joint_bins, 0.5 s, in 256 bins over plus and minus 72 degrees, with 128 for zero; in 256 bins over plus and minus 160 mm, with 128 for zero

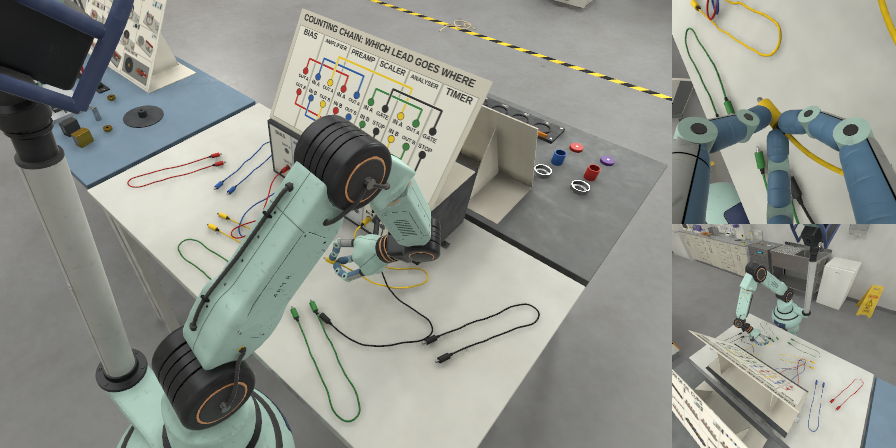R joints 10 32 112 -132 -63 -146, 389 89 81, -18 69 -70, 9 -70 -71, 9, tips 0 -20 147, 9 -1 142, -8 -1 142. Torso joints 280. Base. Camera -130 -355 925, 52 46 -72, 66 -75 0

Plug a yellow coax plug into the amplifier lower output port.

95 108 142 163 177 177 19 128 128 128 128 128 128 128 128 128 128 128 128 128
